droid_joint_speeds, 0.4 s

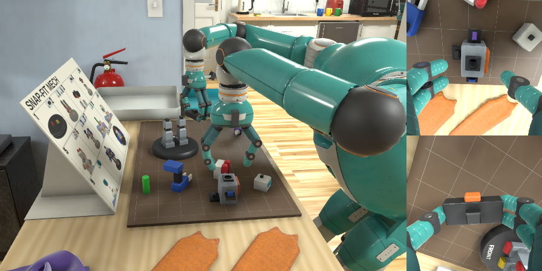R joints 113 66 -73 103 -81 91 116, 512 -167 904, 0 0 -100, -60 80 0, 61, tips 0 -40 145, 12 38 146, -12 38 147. L joints 107 83 -61 121 -76 96 -111, 433 234 937, 0 0 -100, -100 -8 0, 63, tips 0 41 145, 12 -40 147, -12 -40 147. Torso joints 377. Base. Camera 512 914 1302, -2 -91 -41, -100 2 1

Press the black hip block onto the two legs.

[0.15, -0.12, 0.05, -0.15, 0.09, 0.15, -0.57, 0.63, 0.000, 0.000, 0.000, 0.000, 0.000, 0.000, 0.000, 0.000, 0.000, 0.00, 0.00, 0.00, 0.00, 0.00, 0.00, 0.00, 0.50, 0.000, 0.000, 0.000, 0.000, 0.000, 0.000, 0.000, 0.000, 0.000, 0.000, 0.000, 0.000, 0.000]
